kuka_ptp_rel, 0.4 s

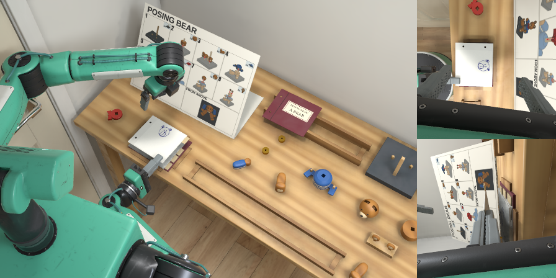R joints 14 -1 -68 75 -77 -82 4, 531 52 43, 96 -27 -2, -4 -6 -100, 1. L joints 78 16 -84 82 68 -105 -50, 641 75 230, 6 29 -95, 92 -39 -6, 110. Torso joints 765. Base. Camera -145 -461 1522, 46 23 -86, 38 -92 -4

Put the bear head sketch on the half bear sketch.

R: PTP_REL {A1 0.35, A2 0.35, A3 -0.42, A4 -0.62, A5 -0.28, A6 0.79, A7 0.56}
R: GRIP(0.0)
